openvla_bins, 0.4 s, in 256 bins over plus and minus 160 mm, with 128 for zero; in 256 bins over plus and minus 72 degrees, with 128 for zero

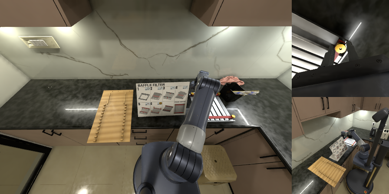R 461 -35 960, 0 62 78, -72 -54 43, 33. Base. Head 0 52. Camera 787, 0 -62 -78

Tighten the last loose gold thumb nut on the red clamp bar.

128 128 128 128 172 183 0 128 128 128 128 128
